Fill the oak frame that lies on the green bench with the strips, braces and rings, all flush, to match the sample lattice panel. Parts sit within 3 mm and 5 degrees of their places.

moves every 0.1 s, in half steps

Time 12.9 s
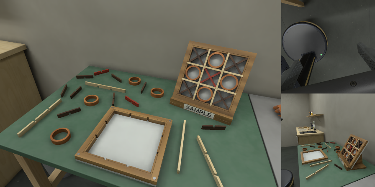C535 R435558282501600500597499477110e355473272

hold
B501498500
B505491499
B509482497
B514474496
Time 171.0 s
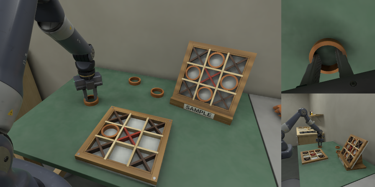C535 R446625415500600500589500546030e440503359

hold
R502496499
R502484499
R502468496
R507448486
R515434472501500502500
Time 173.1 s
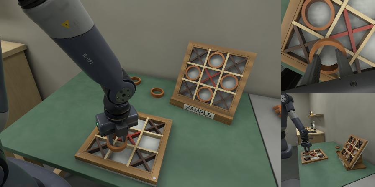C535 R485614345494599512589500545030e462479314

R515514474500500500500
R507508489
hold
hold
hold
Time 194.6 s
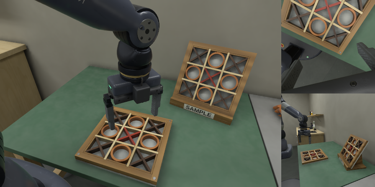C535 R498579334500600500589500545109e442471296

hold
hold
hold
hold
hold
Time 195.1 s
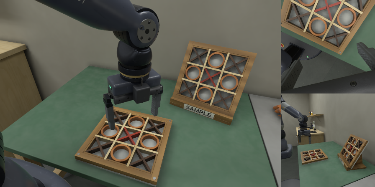C535 R498579334500600500589500545109e442471296

hold
hold
R500500500
done
